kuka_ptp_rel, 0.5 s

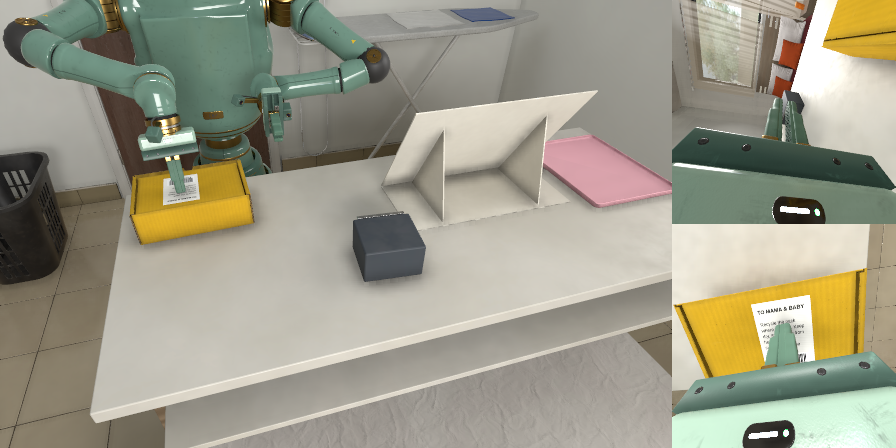R joints 103 17 -104 86 103 -82 85, 580 -48 874, 26 5 -97, 19 -98 0, 0. L joints 70 48 -102 138 10 -120 49, 487 179 934, 99 5 -13, -13 -3 -99, 6. Torso joints 258. Base. Camera 1430 157 1400, -77 13 -62, 17 99 -1

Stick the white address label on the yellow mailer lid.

R: PTP_REL {A1 1.46, A2 0.85, A3 0.10, A4 2.49, A5 1.00, A6 -1.02, A7 1.67}
R: GRIP(0.2)
L: PTP_REL {A1 -0.06, A2 0.00, A3 0.02, A4 0.11, A5 -0.01, A6 -0.15, A7 0.01}
L: GRIP(8.2)
